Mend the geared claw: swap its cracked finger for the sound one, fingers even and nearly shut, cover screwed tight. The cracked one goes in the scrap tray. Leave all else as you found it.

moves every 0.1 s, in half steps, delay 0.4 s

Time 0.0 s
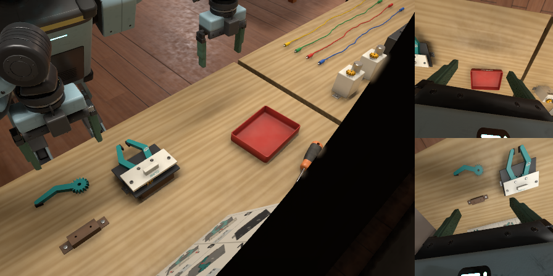C548 R434623348500600500580500560110e363598337 L510624433500600500580500560110e497571509

hold
R500494500 L500494500
R500482500e499484502 L500482500e494474500
R499464502e498466506 L500464500e489452501
R499450502498500499500e498454508 L500450500498500499500e487442500
R500448500e499452508 L499448502e487444500
R500452500e499454508 L500452500e490448499
R500456500e498456506 L500456500e492452498
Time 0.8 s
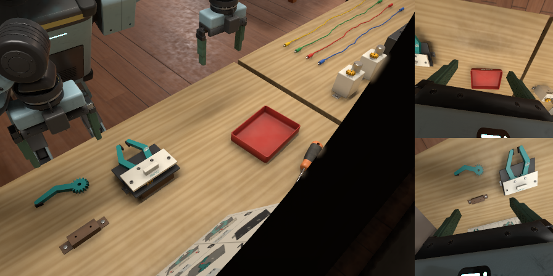C548 R434620348500600500580500560110e363596338 L510622434500600500580500560110e496569509

R500460500e498460506 L500462500e494454500
R500460500e498458506 L500460500e494454500
R500460500e496458507 L500460500e494454498
R500462500e498458508 L500462500e494452498
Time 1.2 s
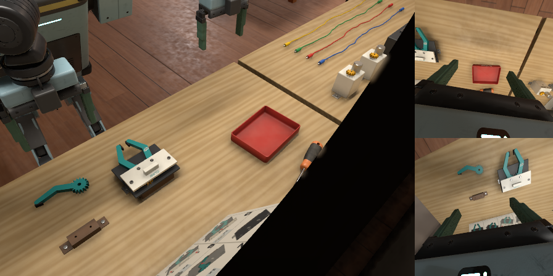C548 R434610349501600499580500560110e363586339 L510612434500600499580500560110e493557509

R501472498e496462507 L500470500e497452497
R501490498502500501500 L501488498502500501500
hold
L500504500
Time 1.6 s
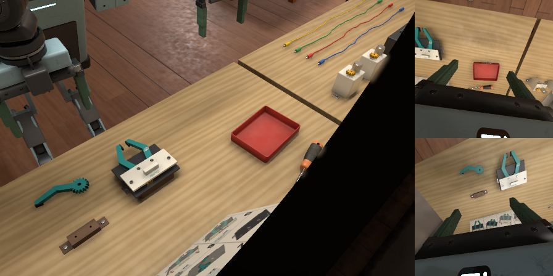C548 R434600348501600500580500560110e363577341 L510602434500600499580500560110e492547509

hold
hold
hold
B504501500
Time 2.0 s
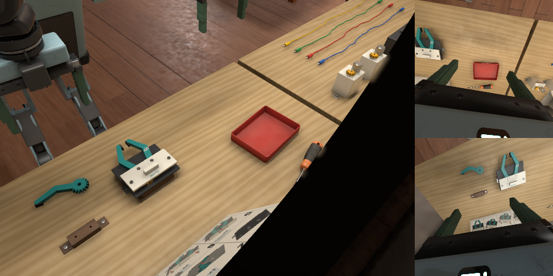C548 R434599348500600501580500560110e363572342 L510600433500600500580500560110e492541508

B515503500
B530505500
L508504494 B543507500
B553509500
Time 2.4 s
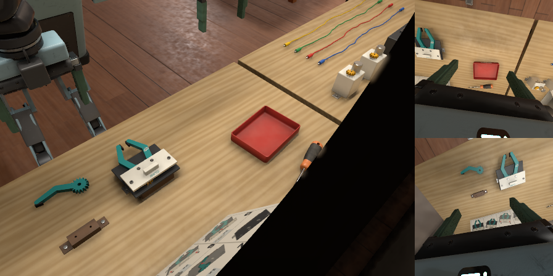C548 R434598348500600500580500560110e363572342 L510599433500600500580500560110e492541508

B558510500
R502500501 B558510500
B554509500
B546507500
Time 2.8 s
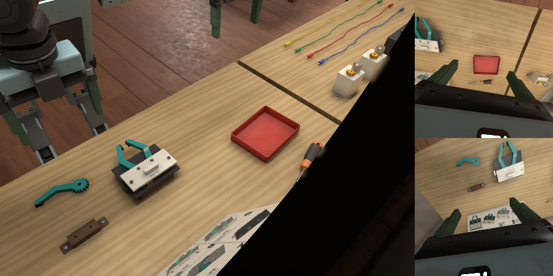C548 R444598339500600500580500560110e371572334 L520599424500600500580500560110e500541501

B534505500
B520503500
hold
hold
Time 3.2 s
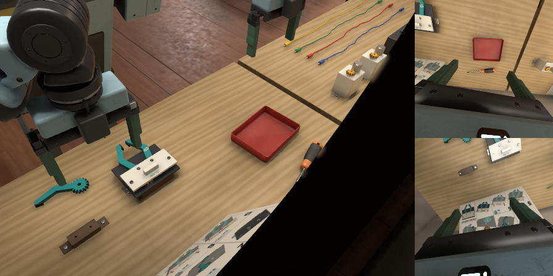C548 R460598323500600500580500560110e389572317 L537600408500600500580500560110e518541483

hold
hold
hold
hold
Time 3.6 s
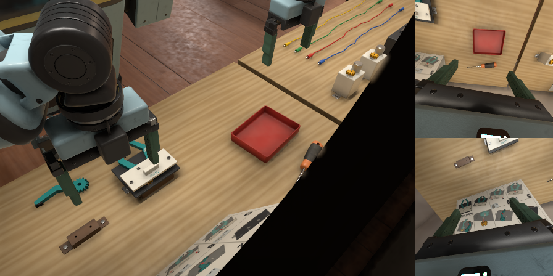C548 R468598316500600501580500560110e396572310 L544600401500600500580500560110e525541476

hold
hold
hold
hold
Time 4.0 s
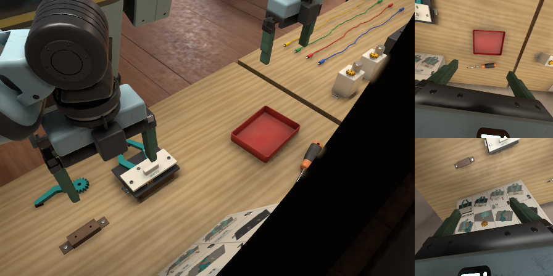C548 R467598316500600500580500560110e396572310 L543600402500600500580500560110e525541477

L503508497500506500500
L507516492500514500493
L515528486502522501500
L521536481502530501496
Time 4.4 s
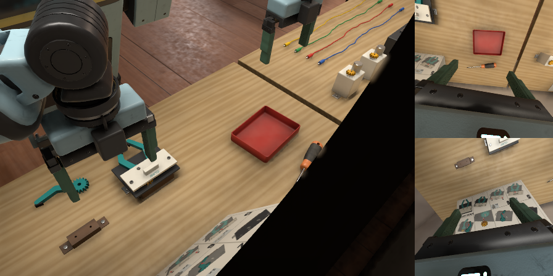C548 R467598316500600500580500560110e396572310 L543599402500600500580500560110e525541476

L523540480503532499500
L521540481503532499496
L518542483502532501500
L516544482502532501495
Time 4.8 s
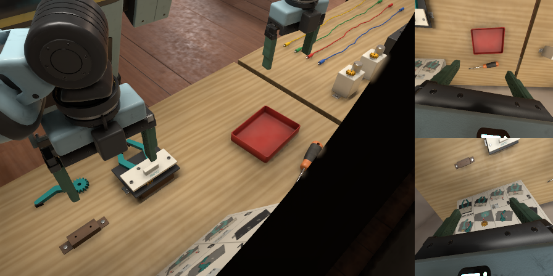C548 R467598316500600500580500560110e396572310 L545604400500600501587500549099e526542474

L518542483502532501500
L518540483501532498496
L519538485501532498500
L518536483502532501496
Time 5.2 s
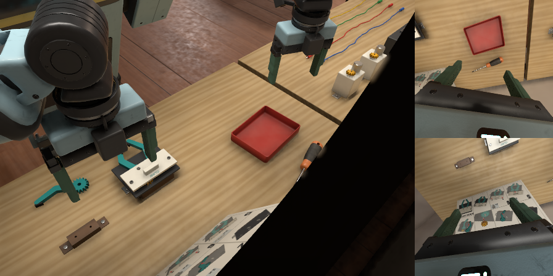C548 R467598316500600500580500560110e396572310 L550613396500600503596500527090e529545468

L519538481502532501500
L519540481503530499495
L519540481503530499500
L517542480502532501496
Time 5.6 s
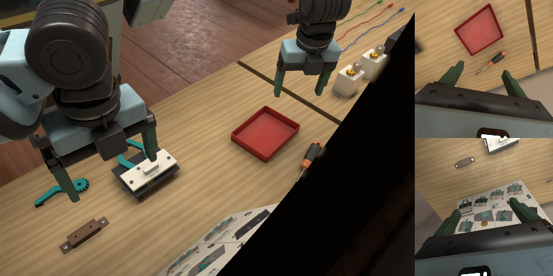C548 R467598316500600500580500560110e396572310 L554621392501600504600499503082e532548462

L517542480500532500500
L518540483500532500495
L518538485502532501500
L517540487503530499496
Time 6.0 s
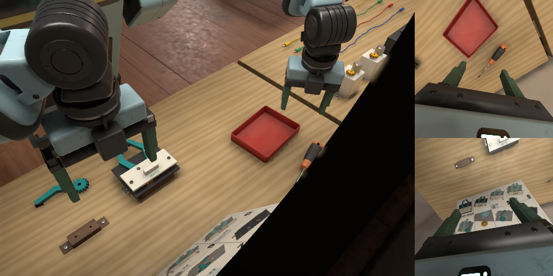C548 R467598316500600500580500560110e396572310 L558630388502600506598499480073e534552455

L519548485501524498500
L521556486500518500495
L519568487500510500500
L516572488500504500500
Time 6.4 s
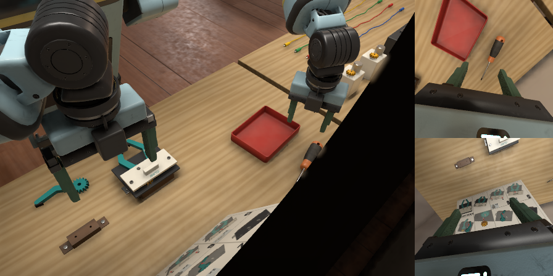C548 R467598316500600500580500560110e396572310 L562639384503600507590500457064e535557449

L512562489
L509544490
L506524494
L501508498498500499503
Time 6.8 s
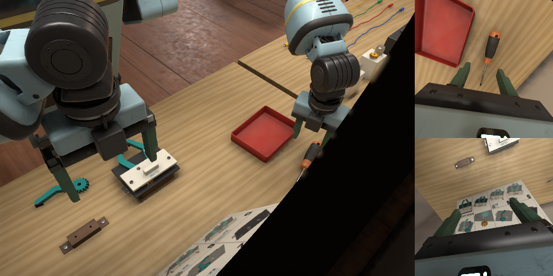C548 R467598316500600500580500560110e396572310 L566652381504600507585501447059e536564443

hold
L500498500500500500495
hold
L500500500
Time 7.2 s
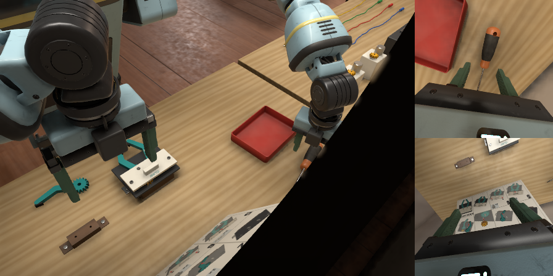C548 R467598316500600500580500560110e396572310 L568660380503600507584501446059e537570438

hold
hold
L502512501
L503526499501500498495
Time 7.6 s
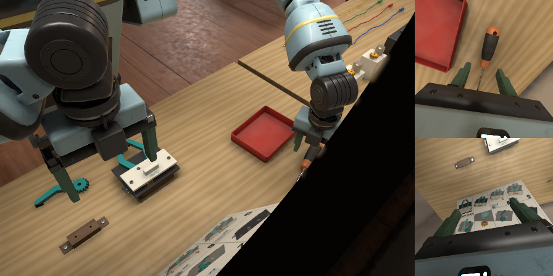C548 R467598316500600500580500560110e396572310 L567660380503600506584500446057e537570438

L504540499
L504548499
L504544501
L501532503
L502522501
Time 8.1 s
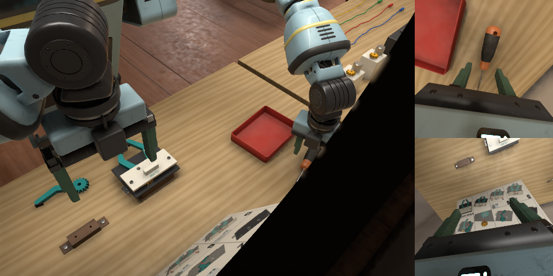C548 R467598316500600500580500560110e396572310 L568664379504600507584500446052e537571438

L502516501500500500503
hold
L500502500
hold
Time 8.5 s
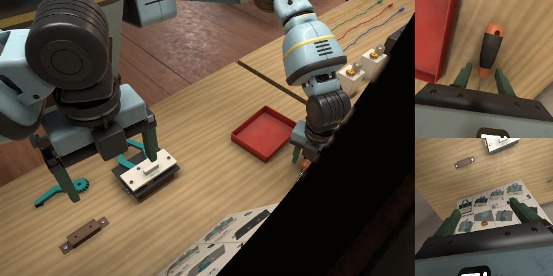C548 R467598316500600500580500560110e396572310 L568672380504600507584500446052e537576435

L500500500500500500497
hold
hold
hold
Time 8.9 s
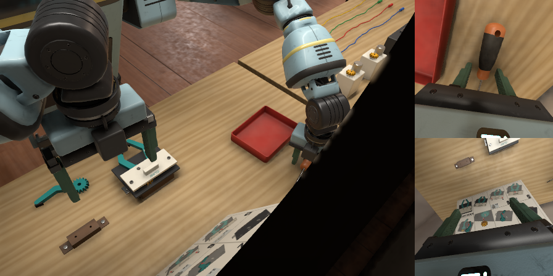C548 R467598316500600500580500560110e396572310 L569673380504600507584500446053e537578435

L500500500500500500460
L500500500500500500460
L500500500500500500464
hold
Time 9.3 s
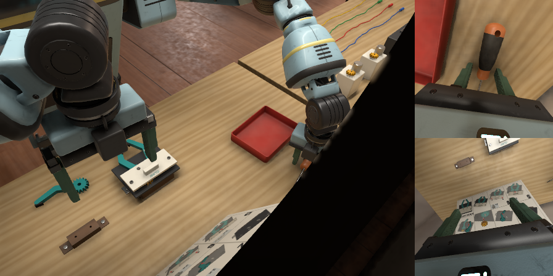C548 R467598316500600500580500560110e396572310 L569673380504600507584500446050e537578435

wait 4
R501500503500506500500 L498488499
R501500504500516500497e497488501 L498474499
R501498509500524500507e493478502 L500458500
R503498511500530500500e493472502 L500450500499500497500
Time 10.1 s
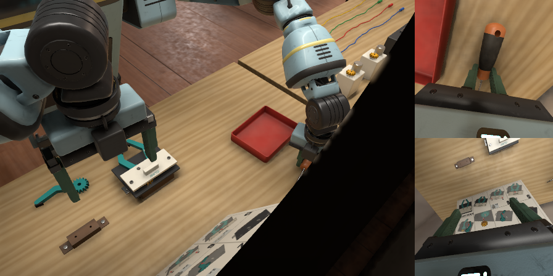C548 R467598316500600500580500560110e396572310 L569673380504600507584500446026e537578434

R505504512500532500500e495476503 L492458498496508492500
R505498512500534500495e496472505 L487462494494518486500
R504492514501534498500e496466507 L487462487491522482500e496460524
R502504513500534500496 L483472488492524480500
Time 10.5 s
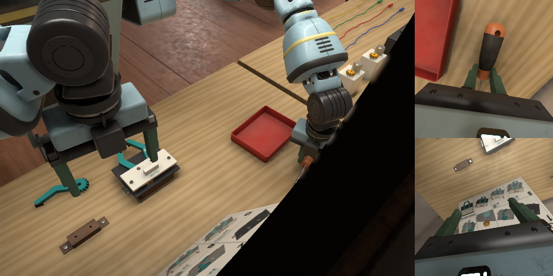C548 R467597317500600500586500551107e395569310 L569668380504600506584500446026e537574435

R504506514500534500500 L482476490490524480500
R504506514502534501500 L480476491490524480500
R504494514500532500500 L483466488490524480500
R502498513500532500495 L482470490490524480500
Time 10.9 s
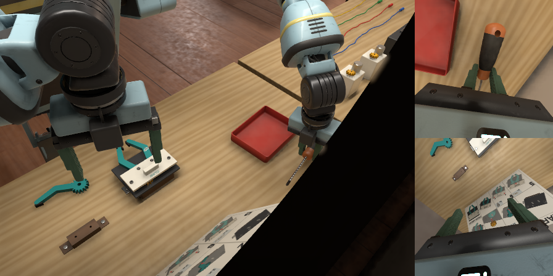C548 R468597320500600500595500531102e395563311 L567660379512599502579491439026e536566440

R505500512500534500500 L484472491490526478500
R505500512500534500500e498478506 L484472491490526478500e489480520
R505500512500534500500 L485470489492524480500
R502498513500534500496 L484468491492524480500
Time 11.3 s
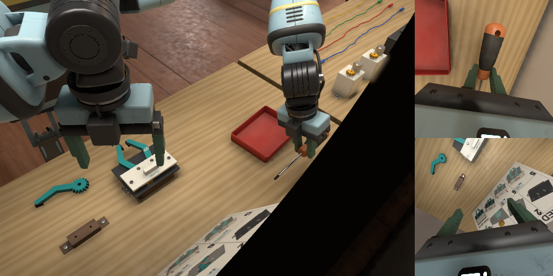C548 R469598323500600500600500503101e396563312 L563654376528595490563474427026e536560445

R504492514501532498500 L483460486488524479500
R503502511500532500500 L480472491490524480500
R505500512500534500500 L480470489490524478500
R505498512500534500495 L481470488490524478500
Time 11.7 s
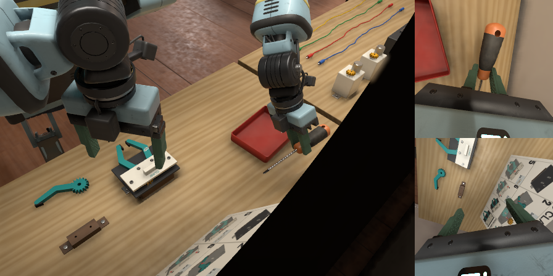C548 R470599326500600500597500478096e396560313 L559649374540589478543461419026e535555450

R506500514500534500500 L476476488490526480500
R507502517500534500500 L473484487490526480500
R512502521500532500500 L469490486490524480500
R516504522500532500495e514490515 L465494485490524478500e503524511
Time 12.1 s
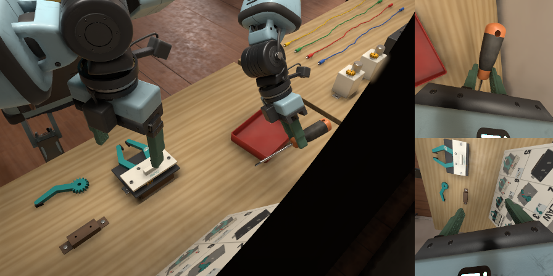C548 R471598328500600500589500454092e397559314 L555641371548580463520449417026e535553455

R516504522500534500500 L463492486490526478500
R514500521500534500497 L461490490490526480500
R516492522501532498500 L463484484490524480500
R517504520500534500497 L461496485492524480500
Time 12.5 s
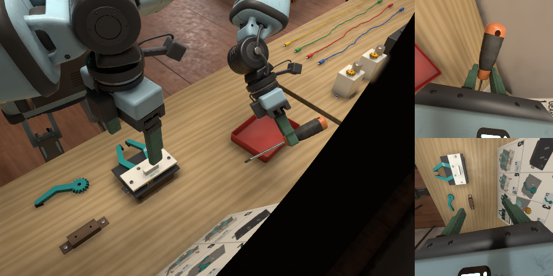C548 R473598332500600500575500433087e399558315 L549637369551569448496441419026e536555459

R517506520500534500500 L459494485490526480500
R516504522500534500500 L458492487490526480500
R514502521500534500500 L460492487490524480500
R515502519500534500495 L462494488490524478500
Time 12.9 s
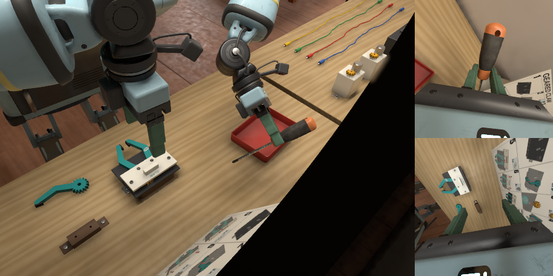C548 R476598337501600500556500417079e402556319 L541635366550557434472438426026e537560461

R517502520500532500500 L463494486490524478500
R516502522500532500497 L461494485490526480500
R516502522500534500500 L460492487490526480500
R515502519500534500497 L459492489490524480500
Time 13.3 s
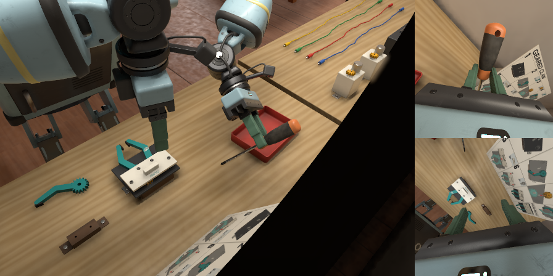C548 R479599341500600500536500407076e405555322 L534633363545546423453439436026e538564461

R514502521500532500500 L458494487490524480500
R514502521500532500500 L458494487490526480500
R516502522500534500500 L457494488490526478500
R514502521500534500496 L457496490490526478500
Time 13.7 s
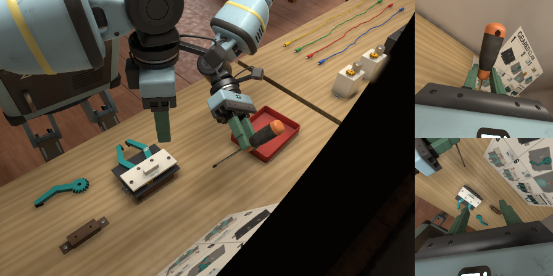C548 R483599346500600500508500400068e409555325 L524632359534532412431445453026e539567459

R512502516500526500500 L457496490490526480500
R509502511500518500500 L457496490490524480500
R504502506500510500500 L457492488490524480500
L457490488490526480500
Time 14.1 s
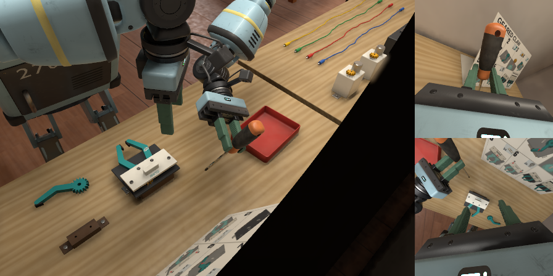C548 R486600350500600500483500401065e412554329 L515630357521521405416454471026e539570457

L457492490490526480500
L458496493490524480500
L459498491490524480500
L459496491490526478500
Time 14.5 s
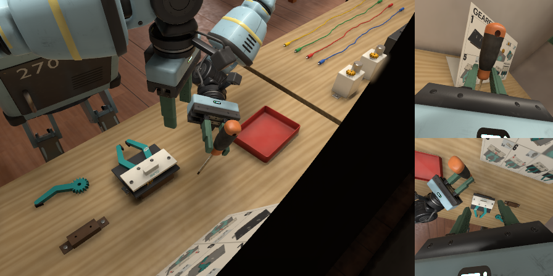C548 R488600353500600500469500405061e414553331 L507630355508512401407465488026e539573454

L461494492490524478500
L463494492492524480500
L469496492492520485500
L477498495495514488500
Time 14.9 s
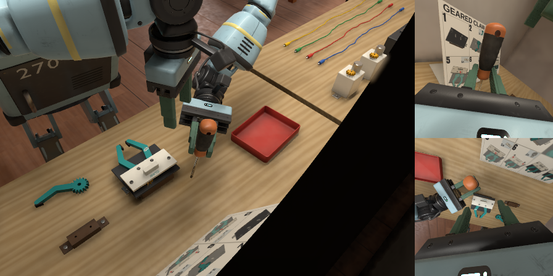C548 R488600353500600500468500405061e414553331 L497628352488504401402482511026e539573450

L486500498498508493500
L496498499
hold
hold
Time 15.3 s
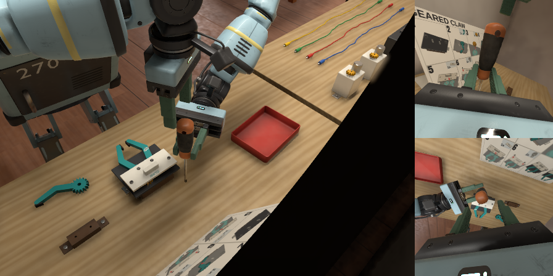C548 R488600353500600500468500405061e414553331 L489627351472501404404497528026e539573446

R500510500501500498503
R500522500501500498496
R498534499e497508495
R498540499
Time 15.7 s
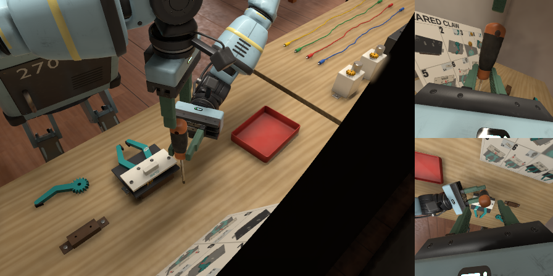C548 R488600353500600500468500405061e414553331 L487627350468501405405501532026e539572445

R498540499
R500534500
R500540500
R502538501498500499497
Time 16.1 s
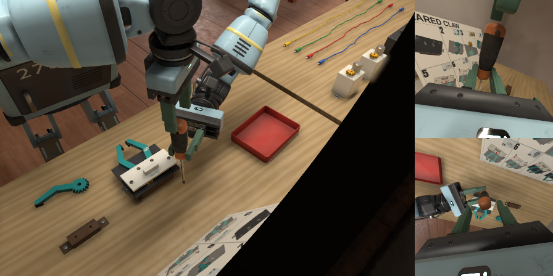C548 R488605353501600500468500405057e414555330 L487627350469501405405500531026e539572445

R500536500498500499507
R499538502
R500532500
R500522500
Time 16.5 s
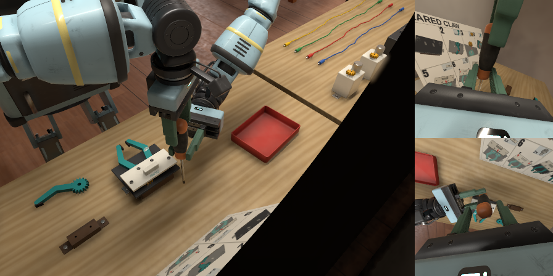C548 R488613353500600500468500405057e414558328 L487627350469501405405500531026e539573446

R500510500
hold
hold
R500500500500500500460
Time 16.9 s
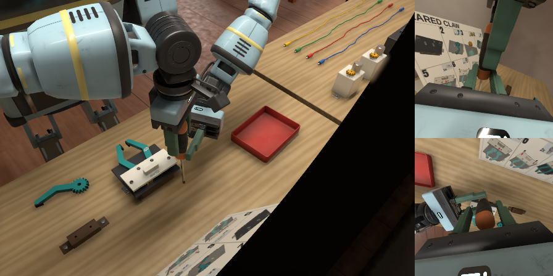C548 R488621353501600499468499405054e415562328 L487627350469501405405500531026e539573446

R500500500500500500460
R500500500500500500460
R500500500502500501469
hold
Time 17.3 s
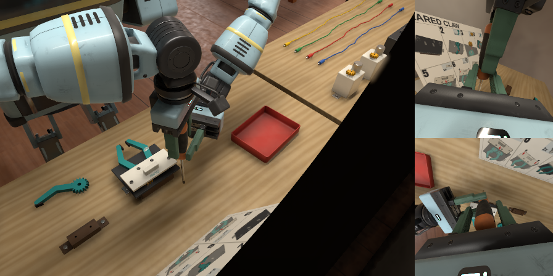C548 R488622353501600499468500405054e415562327 L487627350469501405405500531026e539573446

L500500500498500499500
hold
hold
hold
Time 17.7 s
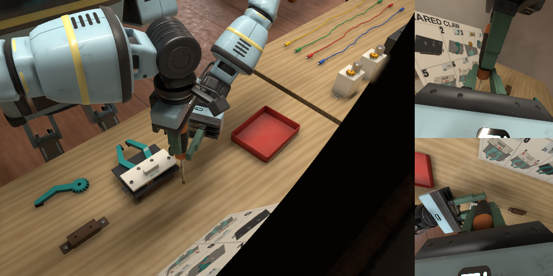C548 R488622353501600500468500405029e415563327 L487627350469501405405500531026e539573446

hold
L500500500500500500534
hold
hold
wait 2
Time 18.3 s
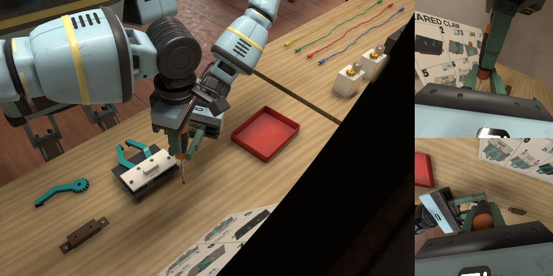C548 R488622353501600499468500405029e415563327 L487627350469501405405500531026e539573446

hold
L503500505
L505500516
L510500533
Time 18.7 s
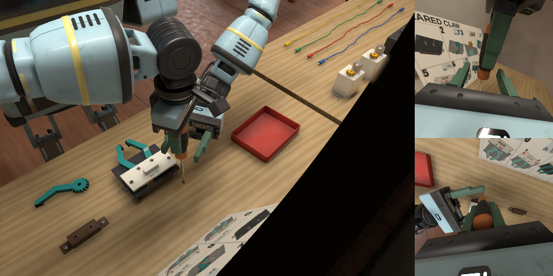C548 R488622353500600500468500405029e415563327 L487627350469501405405500531060e539573446

L514500547e504498547
L516500555
L517498558
R500504500500500500500 L523500560500502500500
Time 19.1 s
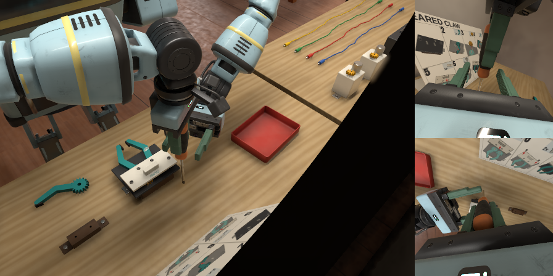C548 R488622353500600500468500405029e415563327 L488627352469501405405500531060e539573447

L531496560498506499500
L537496562500512500500
L541496562500514500500e482478568
L541496562500514500500
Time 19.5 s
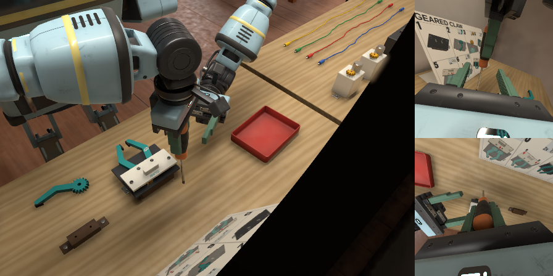C548 R488622353500600500468500405029e415562327 L492627365469501405405500531060e540572460

L542494564500514500500e482458530
L536492558500514500500
L528492543500512500500
L517496524500508500500
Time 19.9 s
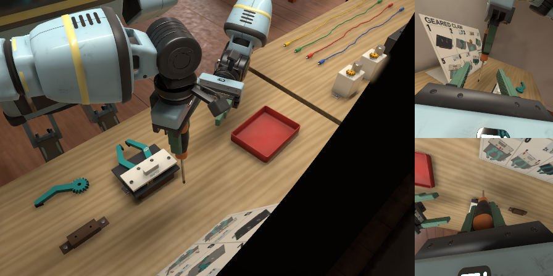C548 R488622353501600500468500405029e415562327 L500626378461500408408501539060e537570478

L507498511
L501498503
hold
hold
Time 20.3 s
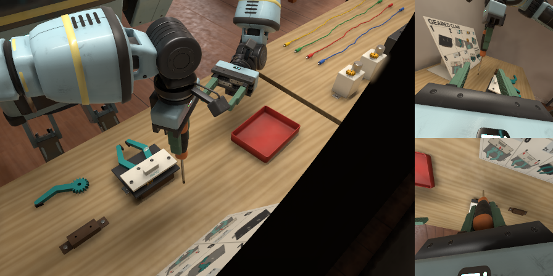C548 R488622353501600500468500405029e415562327 L507625389453501412412501547060e534562482

R498498508500506500500
R493498517500514500500
R488498525500524500500
R486496531500530500500
